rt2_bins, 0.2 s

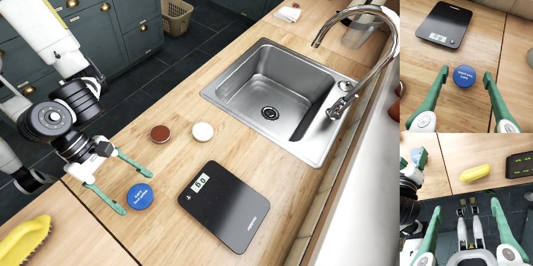R 510 -50 1164, 0 0 -100, 0 -100 0, 124. L 694 150 973, 64 12 -76, 18 -98 -1, 92. Camera 896 118 1500, -29 45 -84, 78 62 6

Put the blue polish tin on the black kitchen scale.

0 128 128 128 128 128 128 0 129 126 109 128 128 128 66
